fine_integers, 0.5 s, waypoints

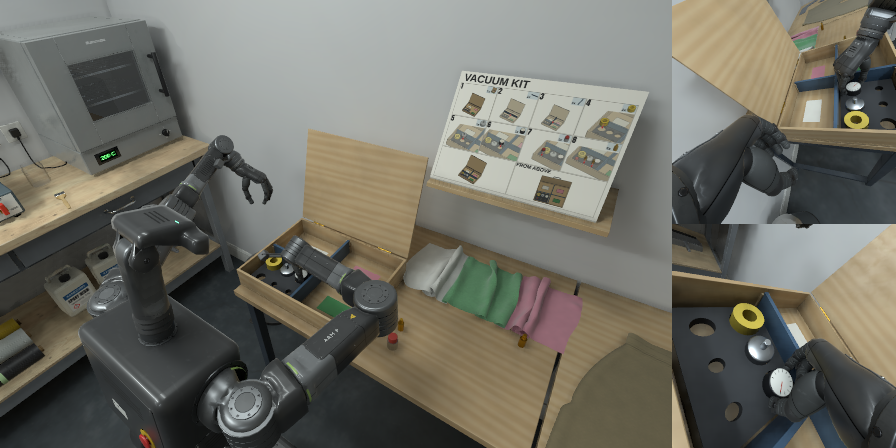R 529 86 39, 0 0 -100, 82 57 0, 25, tips 15 18 124, 15 71 125, 6 45 63, -10 43 56, -22 42 51. L 636 367 177, -15 -10 -98, -57 82 1, 31, tips 15 -23 124, 21 -70 125, 4 -70 125, -12 -70 121, -27 -72 109. Base. Camera -85 -551 903, 63 49 -60, 58 -81 -6
52907,8645,3890,14505,27833,47,2460,1513,1837,12442,1488,7088,12549,643,4505,6308,-1013,4256,5563,-2187,4167,5119,63612,36708,17685,8931,-28311,696,3140,1523,-2343,12405,2101,-6998,12531,392,-6969,12547,-1238,-7039,12124,-2713,-7206,10947,0,0,0

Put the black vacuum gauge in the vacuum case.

52938,8629,3857,14511,27834,26,3247,1508,1227,12447,1513,7913,12550,643,4405,6508,-1048,4208,5616,-2187,4067,5219,63603,36701,17678,8937,-28313,676,3155,1522,-2285,12420,2095,-7005,12551,394,-6974,12544,-1233,-7084,12171,-2717,-7221,10947,-4,-2,0
